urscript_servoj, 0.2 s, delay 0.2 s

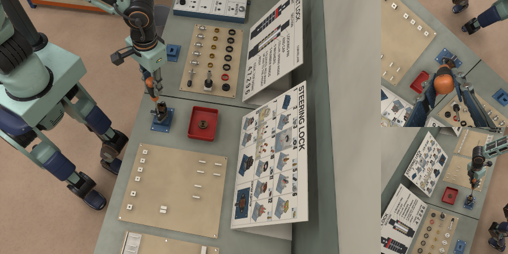R joints 2 13 30 117 -8 53 -43, 391 170 1050, -1 0 -100, -97 25 1, 31. Torso joints 397. Base. Camera 762 -244 1768, -24 42 -87, 87 50 0
servoj([0.0340, 0.2230, 0.5275, 2.0377, -0.1362, 0.9203, -0.7506])
rq_move(198)
set_torso([0.397])
set_base([0.000, 0.000, 0.0000])

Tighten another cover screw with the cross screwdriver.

servoj([0.1562, 0.2384, 0.6622, 2.0413, -0.1823, 0.9175, -1.6408])
rq_move(215)
